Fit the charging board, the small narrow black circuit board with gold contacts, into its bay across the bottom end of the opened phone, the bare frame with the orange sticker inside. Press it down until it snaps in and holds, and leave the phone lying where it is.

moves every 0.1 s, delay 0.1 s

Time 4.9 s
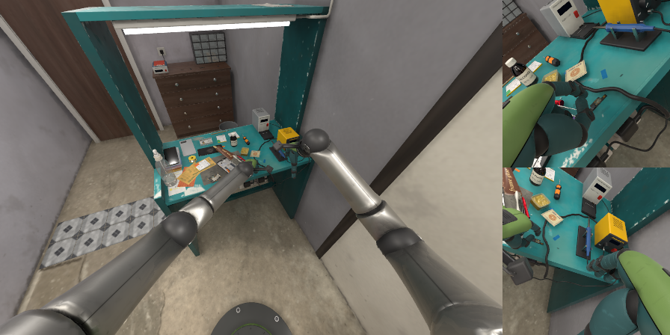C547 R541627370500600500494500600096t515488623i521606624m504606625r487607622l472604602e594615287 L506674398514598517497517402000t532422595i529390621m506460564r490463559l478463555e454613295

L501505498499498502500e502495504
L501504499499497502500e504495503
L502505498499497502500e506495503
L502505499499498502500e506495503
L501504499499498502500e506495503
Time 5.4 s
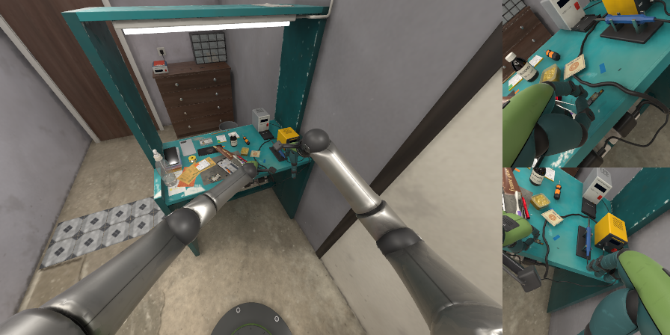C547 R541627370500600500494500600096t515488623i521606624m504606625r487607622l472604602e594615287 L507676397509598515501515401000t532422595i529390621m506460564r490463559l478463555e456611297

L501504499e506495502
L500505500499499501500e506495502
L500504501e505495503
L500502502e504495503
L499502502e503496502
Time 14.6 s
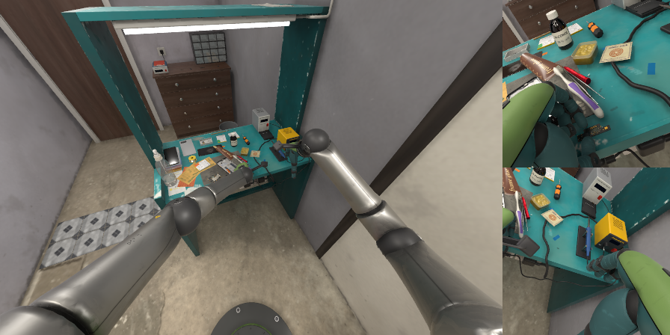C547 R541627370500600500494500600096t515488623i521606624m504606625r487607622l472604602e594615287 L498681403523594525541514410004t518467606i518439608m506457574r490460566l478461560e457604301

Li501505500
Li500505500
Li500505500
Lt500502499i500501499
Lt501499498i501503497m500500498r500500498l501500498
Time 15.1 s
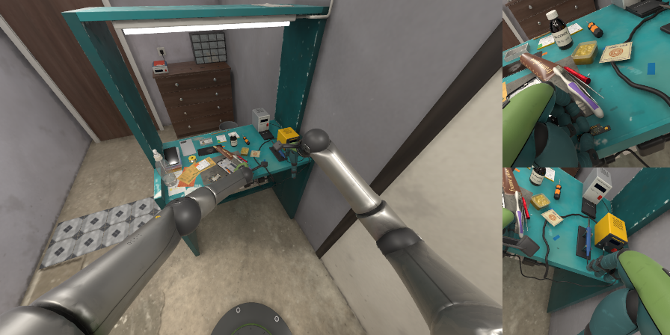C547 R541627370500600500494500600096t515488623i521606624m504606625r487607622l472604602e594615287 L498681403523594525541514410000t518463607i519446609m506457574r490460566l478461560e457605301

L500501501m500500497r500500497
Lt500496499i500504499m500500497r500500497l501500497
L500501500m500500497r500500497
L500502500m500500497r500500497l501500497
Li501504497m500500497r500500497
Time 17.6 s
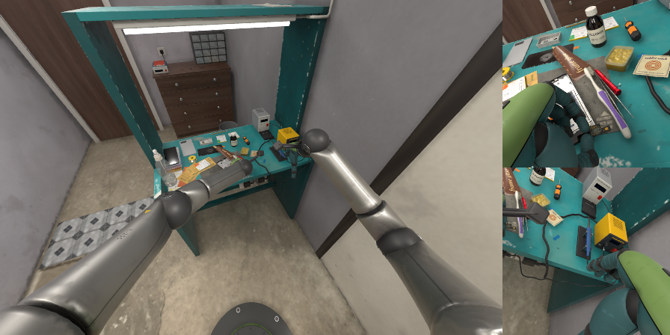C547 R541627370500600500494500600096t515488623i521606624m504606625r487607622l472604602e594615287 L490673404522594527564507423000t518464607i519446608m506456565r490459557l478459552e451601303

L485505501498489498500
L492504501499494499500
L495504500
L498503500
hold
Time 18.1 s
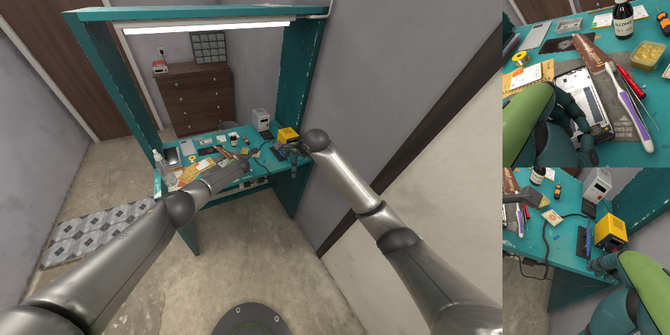C547 R541627370500600500494500600096t515488623i521606624m504606625r487607622l472604602e594615287 L484675404521594527573503432000t518464607i519446608m506456565r490459557l478459552e453601303

L500500500
hold
L499500500500499500500
L499502500499499498500
L500503500498499496500
L499504500498499496500
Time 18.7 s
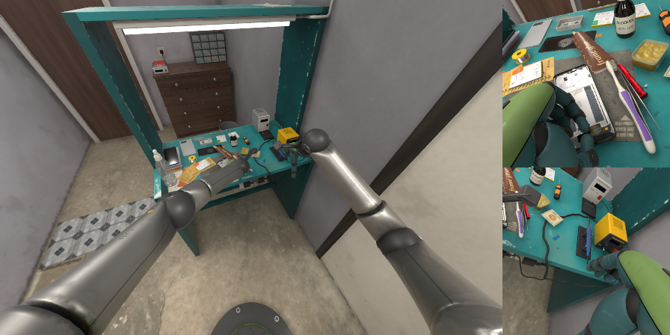C547 R541627370500600500494500600096t515488623i521606624m504606625r487607622l472604602e594615287 L484675404522594527574502433000t518464607i519446608m506456565r490459557l478459552e454601303

L500504500498498496500
L499504500498498496500
L500503501499499497500
L499503501499500498500
L500503500
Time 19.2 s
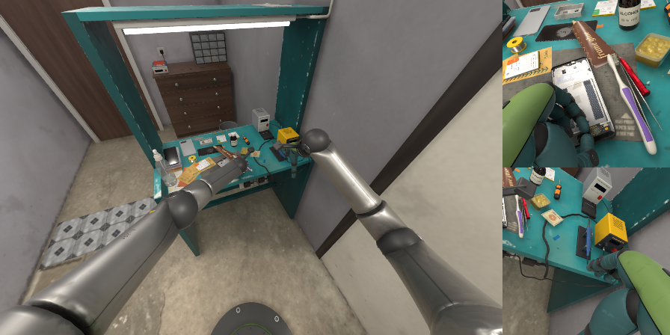C547 R541627370500600500494500600096t515488623i521606624m504606625r487607622l472604602e594615287 L484677404528593524576494435000t517464607i519446608m506456565r490459557l478459552e456601303

L500502500
L501502500t501495497i501503499r500499500
hold
L499501500
hold
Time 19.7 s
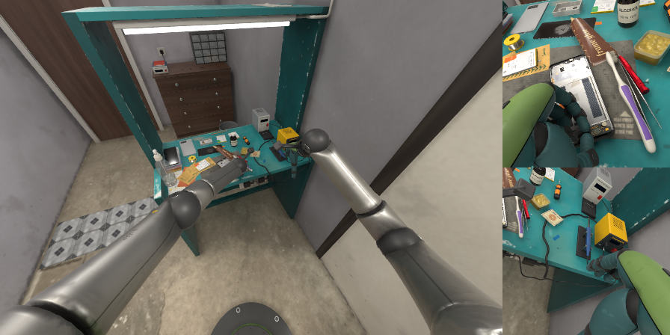C547 R541627370500600500494500600096t515488623i521606624m504606625r487607622l472604602e594615287 L484678404528593524575494435000t518463606i520446608m506456565r490458557l478459552e457601303

hold
hold
Lt500498499i500502499
Lt499500500i500501500
Lt500501500i500499500
Lt500502500i500498500
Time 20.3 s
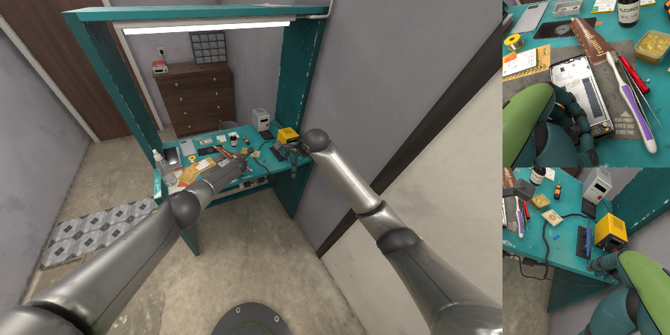C547 R541627370500600500494500600096t515488623i521606624m504606625r487607622l472604602e594615287 L484678404528593524575494435000t517464606i520446609m506456565r490458557l478459552e457601303

Lt501503500i500496500
Lt500502500i499495500m500501505r500500502l500501502
Lm500500506r500503504l500502505
Lm500500506r500502506
Lm500500505r500500504l500500503
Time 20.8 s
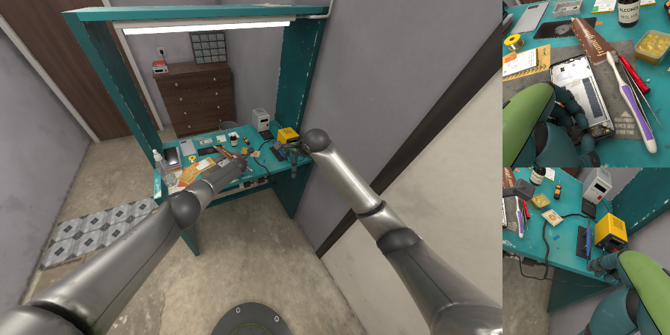C547 R541627370500600500494500600096t515488623i521606624m504606625r487607622l472604602e594615287 L484679404528593524575494435003t518466606i519440608m506456570r490460561l478461555e457601303

Lr500499503l501500502
L500499500r500500502
L500496500r500500502l500500502
L500493500500501502500l500500502
L501490501500503505500r500500501
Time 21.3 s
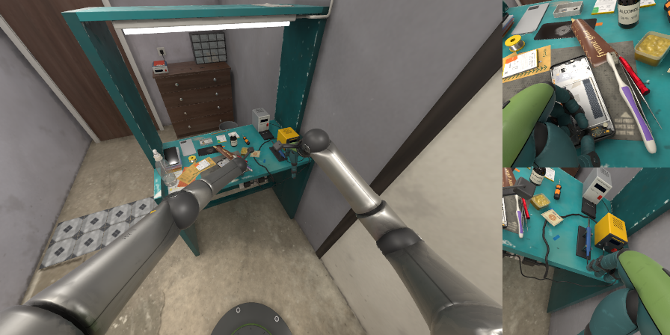C547 R541627370500600500494500600096t515488623i521606624m504606625r487607622l472604602e594615287 L484677404528593524575494434003t518466606i519440609m506457574r490460565l478461559e456601303

L503489501501505506500
L502490500501504505500
L500494500500502503500
hold
hold
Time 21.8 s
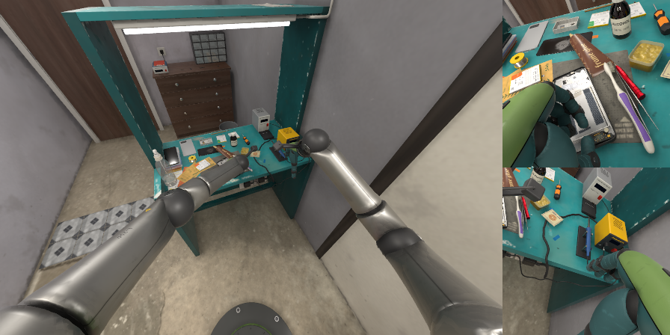C547 R541627370500600500494500600096t515488623i521606624m504606625r487607622l472604602e594615287 L484673404522595523572501430003t518466606i519440609m506457574r490460566l478461560e453600304

hold
Li499500500
Lt512494503i498491505m500500505r500500501
Lt534479500i498466511m498489532r500502515l500501504
Lt544463489i500439502m496446551r497477547l496492529
Lt533451475i507435487m498403528r493425547l487458544
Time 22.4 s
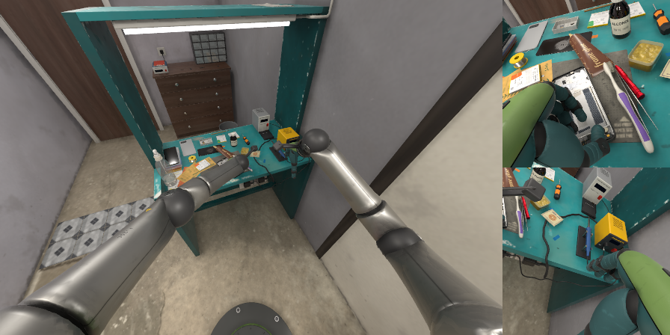C547 R541627370500600500494500600096t515488623i521606624m504606625r487607622l472604602e594615287 L484673404522595523572500430005t542454609i516416619m505453597r490462577l479462563e453600304

Lt507450468i508459483m500405492r493396511l479423522
Lt491465476i508484489m502445476l483431497
Lt491483486i504493493m501488491r500477487l495465487
Lt496499500i499506506m500508506r500500499l501489491
Lt498514510i492536523m499546521r501525514l502503502
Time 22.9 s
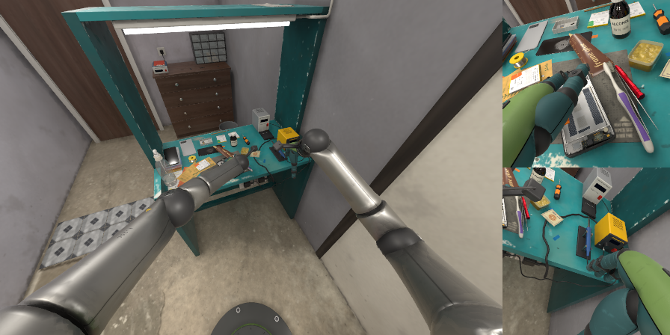C547 R541627370500600500494500600096t515488623i521606624m504606625r487607622l472604602e594615287 L484673404522595523572500430026t559397573i526361601m504352607r483362605l458384592e453600304

Lt489529515i491570526m500588501r503567510l507538513
Lt478540509i495574514m502589463r506591476l515572495
Lt470542497i500553500m503553454r506567452l515567467
Lt477530494r503526455l504536460
Lt487516495i501510497m501503492l505508477
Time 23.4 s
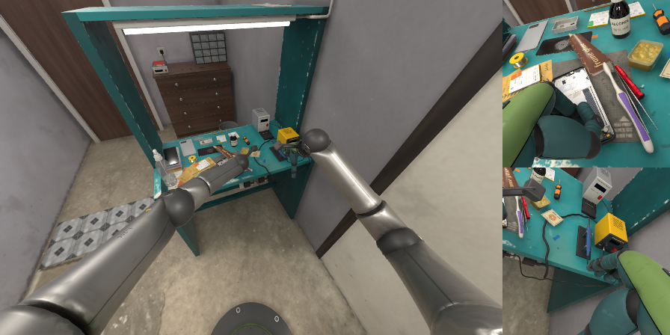C547 R541627370500600500494500600096t515488623i521606624m504606625r487607622l472604602e594615287 L484673404522595523572500430000t532444585i517446626m506455582r489459579l473460576e453600304

Lt493504496i500503499m500501494r500500492l504500494
Lt497502498m500500495r500500497l502500495
L500501500500501500500t497502498i500501500
L500503499t498502499
L500504499
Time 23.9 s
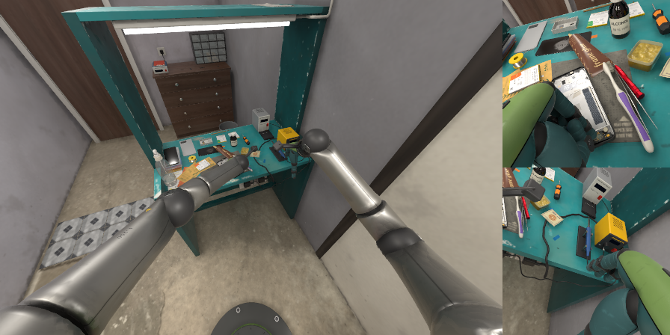C547 R541627370500600500494500600096t515488623i521606624m504606625r487607622l472604602e594615287 L484673404522595523571500430000t522455581i517451625m506456575r490460566l478461560e453600304

L501504500
L501503500
L500503500500500499500
hold
L500502500
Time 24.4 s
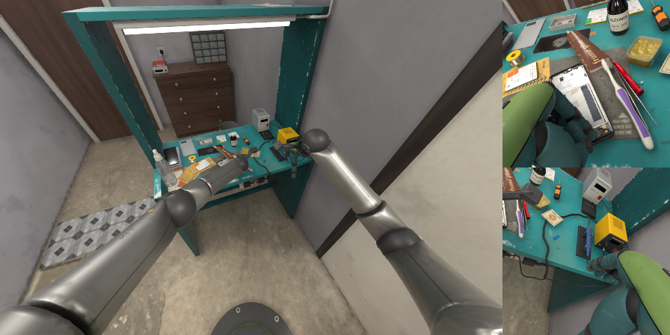C547 R541627370500600500494500600096t515488623i521606624m504606625r487607622l472604602e594615287 L484675404523595523571500430000t521456580i517453624m506456574r490460566l478461559e454600303

L500502500i500499500
L500503500
L500503500
L500500500
hold
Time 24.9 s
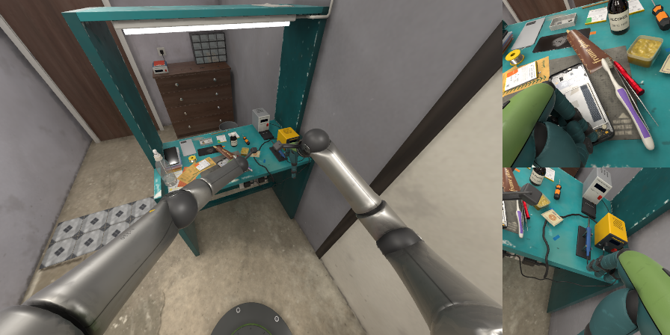C547 R541627370500600500494500600096t515488623i521606624m504606625r487607622l472604602e594615287 L484676404523595523571500430000t521456580i518455624m506456574r490460566l478461559e455600303

Li499497501
hold
Li499496501
hold
L500499500i499496501
L500494499
L498487498
L494480493i500498501e466497503
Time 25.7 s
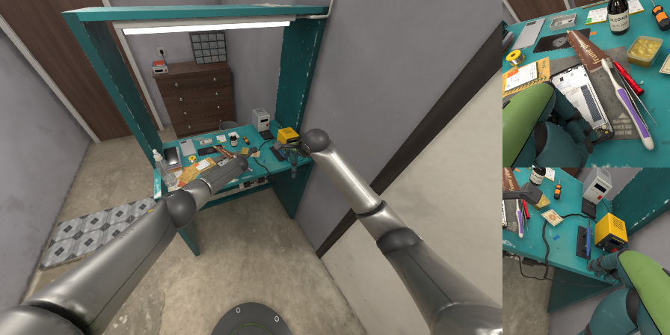C547 R541627370500600500494500600096t515488623i521606624m504606625r487607622l472604602e594615287 L485674404523595523571500430000t521456580i517454624m506456574r490460566l478461559e453601304

L491475487
L485474477
L481475471
L480479472
L484483476
